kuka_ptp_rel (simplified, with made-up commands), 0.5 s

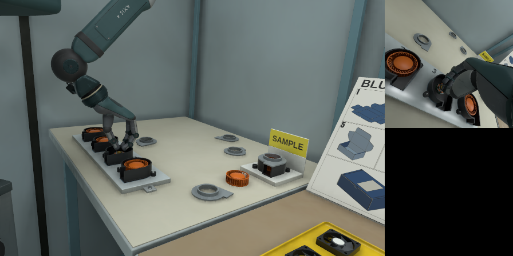R joints 43 84 138 -80 0, 249 -155 50, 0 0 -100, 73 -68 0, 3, tips 15 40 123, 23 57 124, 6 58 124. Torso joints 914. Base. Camera -354 -562 286, 92 31 -24, 33 -94 5

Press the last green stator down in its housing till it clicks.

PTP_REL {A1 0.05, A2 2.11, A3 -2.25, A4 0.17, A5 -0.03}
GRIP(11.9)
